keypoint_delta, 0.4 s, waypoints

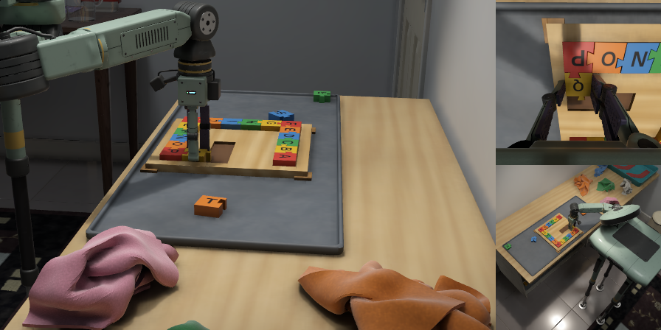R -95 473 1408, 0 100 0, 11 0 99, 42. Base. Camera 517, 0 34 94, 100 -1 0

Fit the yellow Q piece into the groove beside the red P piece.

R500501500499500489501500511 B500500500
